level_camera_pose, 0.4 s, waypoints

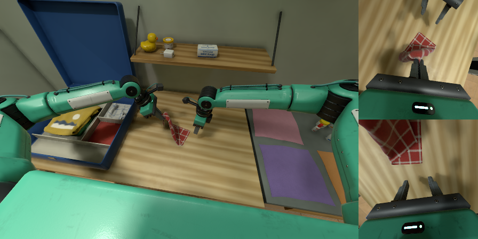R 94 561 391, -9 100 3, 34 1 94, 53. L -87 502 411, 47 88 1, 2 0 -100, 3. Base. Head 9 52. Camera 648, 0 79 62, 100 0 0
R524640348491600503534501594053 L478625353547588501502500400003 B500500500 E500500

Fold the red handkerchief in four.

R512648348498600501545500589048 L478625353547588501502500400000 E499500
